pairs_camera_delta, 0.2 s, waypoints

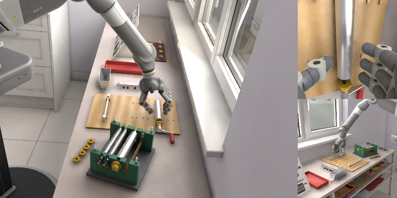R 42 43 1410, 22 84 50, 98 -18 -13, 47, tips 0 -38 176, 30 32 178, 0 32 178, -30 33 179. Base. Camera 858, 10 -83 -54

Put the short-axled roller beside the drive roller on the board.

position x=+0 y=+0 z=+0 grip=-3 thumb thumb_x=+0 thumb_y=+3 thumb_z=+0 index index_x=+0 index_y=-1 index_z=+0 middle middle_x=+0 middle_y=+0 middle_z=+0 ring ring_x=+0 ring_y=+0 ring_z=+0
